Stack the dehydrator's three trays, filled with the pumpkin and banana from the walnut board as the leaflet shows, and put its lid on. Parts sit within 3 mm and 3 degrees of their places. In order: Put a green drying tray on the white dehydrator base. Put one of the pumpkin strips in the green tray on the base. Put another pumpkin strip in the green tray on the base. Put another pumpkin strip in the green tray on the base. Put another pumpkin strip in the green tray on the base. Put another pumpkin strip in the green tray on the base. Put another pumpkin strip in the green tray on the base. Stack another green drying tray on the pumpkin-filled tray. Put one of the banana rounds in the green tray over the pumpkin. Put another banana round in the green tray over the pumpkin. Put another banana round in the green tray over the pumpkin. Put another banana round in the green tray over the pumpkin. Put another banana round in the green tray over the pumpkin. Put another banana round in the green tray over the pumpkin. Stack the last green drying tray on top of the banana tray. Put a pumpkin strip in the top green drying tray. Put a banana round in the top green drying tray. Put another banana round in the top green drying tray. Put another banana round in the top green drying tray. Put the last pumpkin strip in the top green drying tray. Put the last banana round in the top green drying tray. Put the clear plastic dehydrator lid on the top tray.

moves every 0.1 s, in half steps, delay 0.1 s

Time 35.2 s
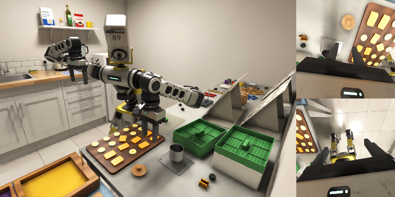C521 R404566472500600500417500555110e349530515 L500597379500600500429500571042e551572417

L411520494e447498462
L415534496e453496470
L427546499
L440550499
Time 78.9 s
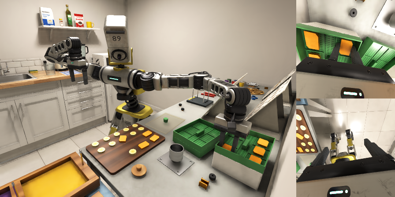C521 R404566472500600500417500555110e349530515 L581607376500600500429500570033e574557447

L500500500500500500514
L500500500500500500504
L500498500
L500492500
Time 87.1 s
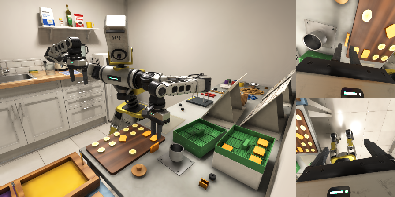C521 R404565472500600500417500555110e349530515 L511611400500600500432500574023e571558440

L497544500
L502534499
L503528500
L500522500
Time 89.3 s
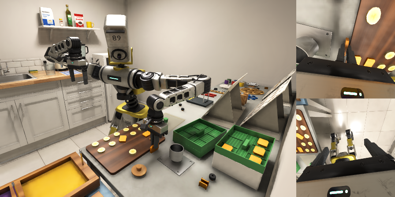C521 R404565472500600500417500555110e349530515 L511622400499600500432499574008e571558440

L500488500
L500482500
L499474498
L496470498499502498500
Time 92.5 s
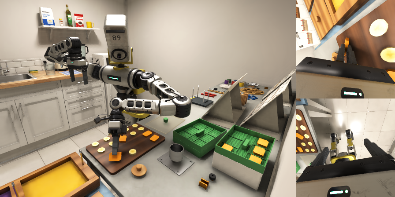C521 R404565472500600500417500555110e349530515 L469619382501577436499564577008e540576410

hold
hold
hold
L500500500500500500515
L500500500500500500511
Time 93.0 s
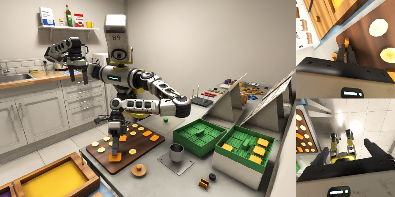C521 R404565472500600500417500555110e349530515 L469620382501577436498564577009e540576410

hold
hold
L498500501
L500500503
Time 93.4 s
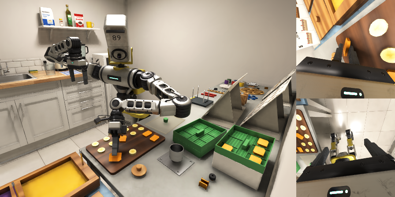C521 R404565472500600500417500555110e349530515 L469620382501577436498564577019e540576410

L500500507
L500500510
L499500513
L499500513
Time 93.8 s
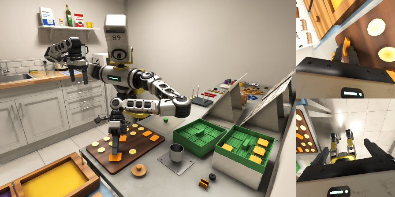C521 R404565472500600500417500555110e349530515 L469620384501577436498564577019e540576410

L501500514
L501500514
L499498516
L500496517
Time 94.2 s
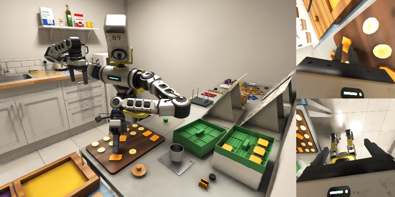C521 R404565472500600500417500555110e349530515 L469619387501577436498564577019e539576410

L500488517500500500505
L499476516
L500468510507500500509
L501470504517500500500
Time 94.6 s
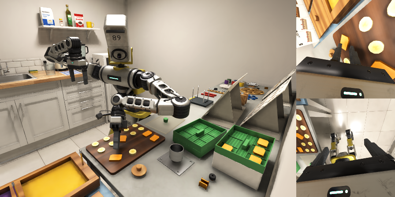C521 R404565472500600500417500555110e349530515 L469616390501577436499564577034e539575409

L500480500524500499503
L499488496530500500500
L500494493530500500500
L501498492530500500500
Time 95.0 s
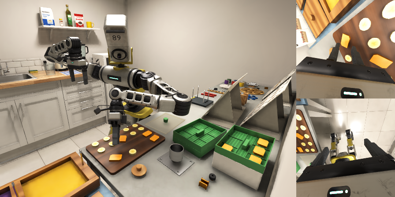C521 R404565472500600500417500555110e349530515 L469612389501589455499545589036e540572409

L500500490530500500504
L500498490528500501500
L499498488528500501500
L499500486530500500500
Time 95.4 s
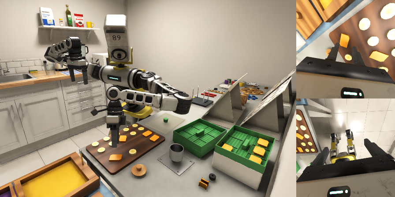C521 R404565472500600500417500555110e349530515 L469611388501596473498527596040e539571409

L499500486528500501500
L501500487524500502500e491492494
L501500487520500500505
L500500490514500499500
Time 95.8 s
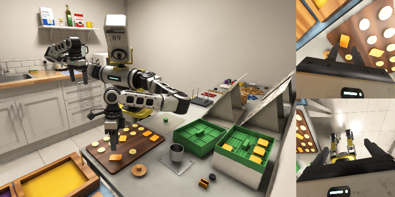C521 R404566472500600500417500555110e349530515 L469611385500600493498507600042e537570408

L500500493510500500497
L501502494507500500500
hold
hold
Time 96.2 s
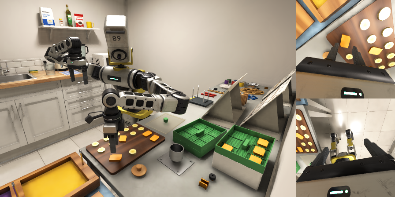C521 R404565472500600500417500555110e349530515 L469612383500600500498500600042e536571407

hold
hold
hold
L500506500
L502514499
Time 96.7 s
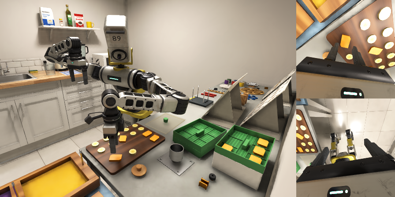C521 R404565472500600500417500555110e349530515 L469612383500600500498500600042e536571407

L502522499
L502526499
L502528499
L502528499
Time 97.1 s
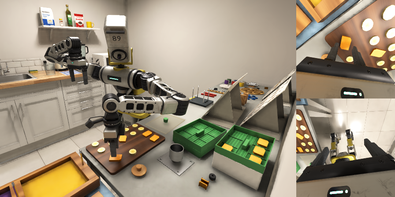C521 R404565472500600500417500555110e349530515 L469617383500600500498500600042e536572408

L502526499
L500526500
L500520500
L500516500
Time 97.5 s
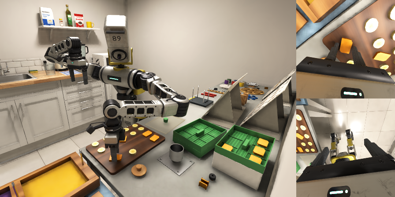C521 R404565472500600500417500555110e349530515 L469623383500600500498500600042e537574408

L500510500
L500506500
hold
hold
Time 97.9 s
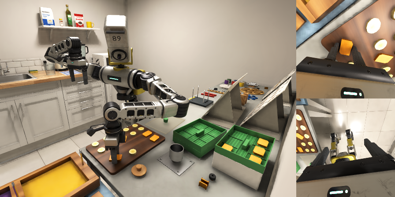C521 R404565472500600500417500555110e349530515 L470624383500600500498500600042e537575408

L500500500500500500495
hold
L500500500500500500495
hold
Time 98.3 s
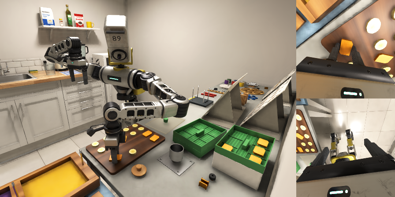C521 R404565472500600500417500555110e349530515 L469624383500600500498500600034e537575408

L500500500500500500495
hold
L500500500500500500495
hold
L500500500500500500504
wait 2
L500496500
L499492498
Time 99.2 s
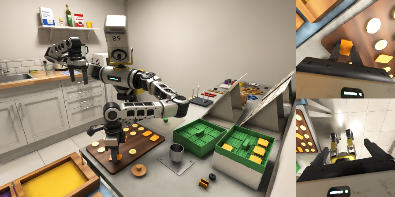C521 R404565472500600500417500555110e349530515 L470624383500600500498500600033e537575408

L500488500
L500484500
L501474502
L503466500
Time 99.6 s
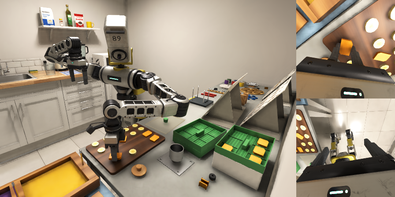C521 R404565472500600500417500555110e349530515 L469620383500600500498500600033e537573408

L513460501500496500500
L527458500500492500500
L544458502500488500500
L557458503500486500500
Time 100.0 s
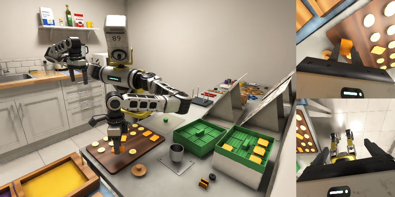C521 R404565472500600500417500555110e349530515 L475611383500600500493500600033e541570410

L570462503500484500500
L580466503500482500500
L586472506502480499500
L588476508502482499500
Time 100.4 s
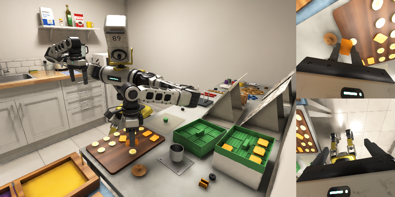C521 R404565472500600500417500555110e349530515 L494603384500600500478500598033e553566418

L588478508500482500500
L589480509500484500500
L589484509502484499500
L590486511502484499500
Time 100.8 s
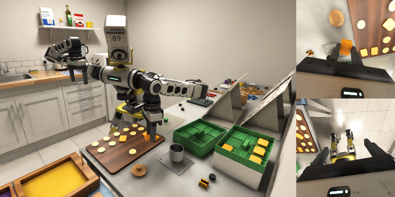C521 R404565472500600500417500555110e349530515 L511600386500600500467500595033e565562431

L588488512500484500500
L588490512500486500500
L588490512500486500500
L590490511500486500500
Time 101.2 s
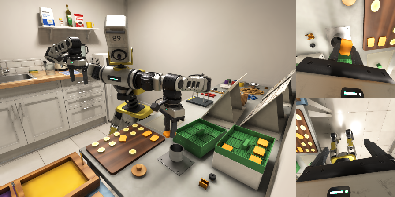C521 R404565472500600500417500555110e349530515 L531597389499600500457500590033e573558445

L589490509500486497500
L589492509500484497500
L589496509500484500500e513496545
L590498508500484500500
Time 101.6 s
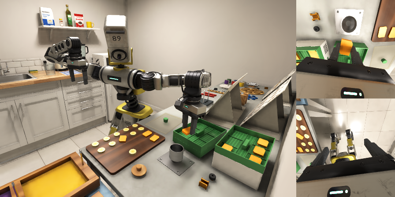C521 R404565472500600500417500555110e349530515 L550595391500600500447500585033e577556456

L590498508500484500500
L592498510499484498500
L592500510499482498500
L590500508502482499500e500482517
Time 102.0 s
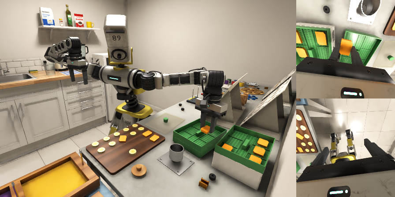C521 R404565472500600500417500555110e349530515 L570595393500600500436500577033e578554463

L584500503502484499500
L575500497499486498500
L561504492499492498500
L549506486500496500500
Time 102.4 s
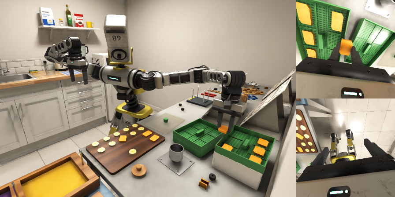C521 R404565472500600500417500555110e349530515 L587596392500600500429500570033e578552463

L534508482
L523508483
L515508487
L508504491
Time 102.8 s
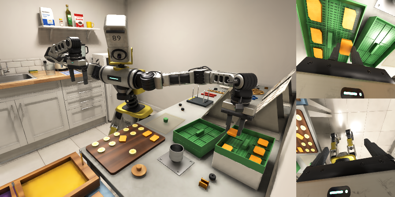C521 R404565472500600500417500555110e349530515 L593597389500600500429499570033e577552458

L504502495499500498500
hold
hold
hold
L501502502
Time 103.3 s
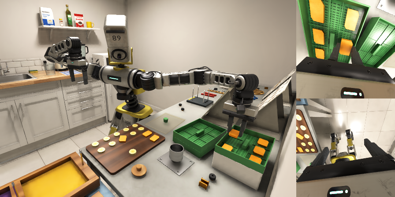C521 R404565472500600500417500555110e349530515 L593598388500600500429500570033e577553458

L501506502
L501512502
L500518500
L500520500
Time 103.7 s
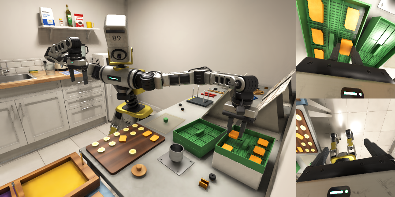C521 R404565472500600500417500555110e349530515 L593600389500600500429500570033e577553459

L502520499
L502518499
L500518500
L498516501
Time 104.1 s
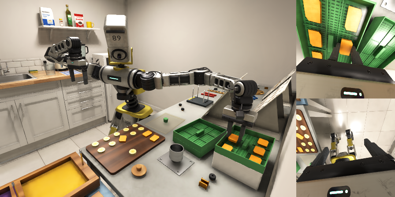C521 R404565472500600500417500555110e349530515 L593604389500600500429500570033e577553459

L500512500
L500510500
L500508500
hold
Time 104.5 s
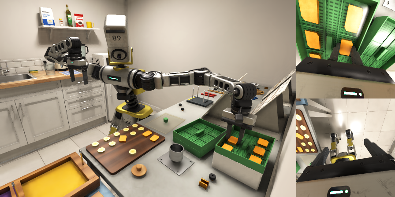C521 R404565472500600500417500555110e349530515 L593607389500600500429500570033e577554459

L500502500
L500502500
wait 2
L500502500501500502514
L500502500501500502504
hold
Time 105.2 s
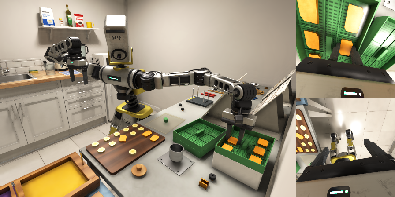C521 R403565473500600500417500555110e349530515 L593607389500600500429499570037e577554459

hold
L500496500
L499492498
L500484500
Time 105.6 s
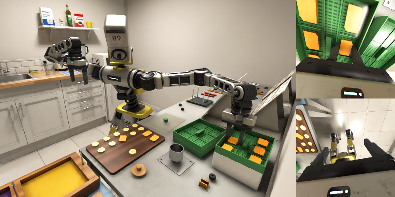C521 R404565472500600500417500555110e349530515 L593607389499600500429499570037e577554459

L500476500
L500466500
L500456500e499500496
L483458507500496500504
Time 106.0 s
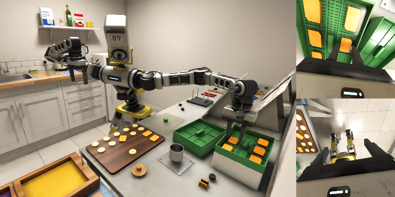C521 R404565472500600500417500555110e349530515 L593601389500600500429499570037e577553458

L455470516500492500500
L431482524500486500500
L417492529500482500500
L408500530500480500500e504500532
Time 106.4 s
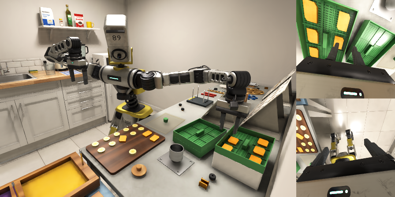C521 R404565472500600500417500555110e349530515 L580595393500600500422500563041e578551464

L403502527500478500500
L402502525501476502504
L403504524501476502500
L402506522500474503500e501502494
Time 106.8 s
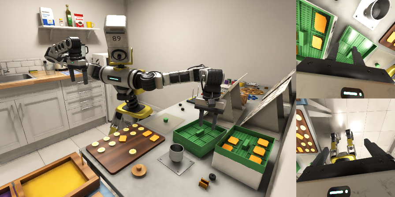C521 R404565472500600500417500555110e349530515 L562595398500600500414500551045e578550468

L401506521500474503497
L403508520501474502500
L404510521501474502500
L404510521500474500500
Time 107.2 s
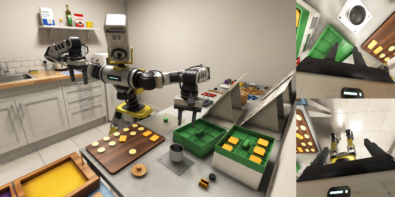C521 R404565472500600500417500555110e349530515 L540596403500600500406500533045e578551463

L405510520500474500500e492512452
L404512518501476502500
L404512518501478502500
L404512518500480503500
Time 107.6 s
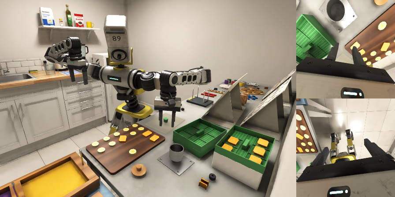C521 R404565472500600500417500555110e349530515 L519599407500600500401500515042e574553450

L404516518498482501500
L404518518500486500500
L406518517501490502500
L407518519501492502500e434544410
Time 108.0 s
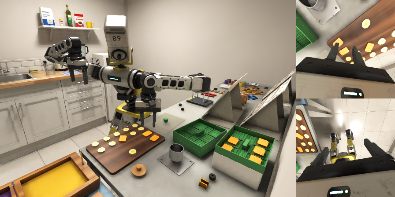C521 R404565472500600500417500555110e349530515 L499602411500600500400500503042e564562430

L408522520
L415528520
L427536519e428538446
L443540514
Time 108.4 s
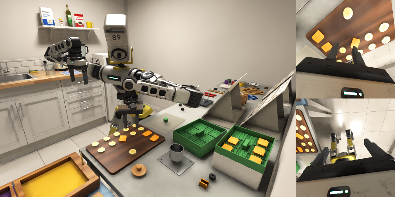C521 R403565472500600500417500555110e349530515 L480608416500600500400500501042e548571414

L460542510
L476542505
L490540500
L497534500
